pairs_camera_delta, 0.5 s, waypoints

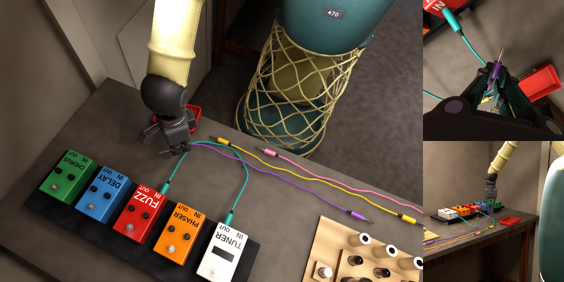R -84 11 703, 1 44 90, -34 -84 42, 13. Camera 1575, 1 -45 -89

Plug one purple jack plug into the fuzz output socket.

position x=-39 y=+24 z=-9 rotation rx=+0.3 ry=-11.4 rz=-23.0 grip=-13
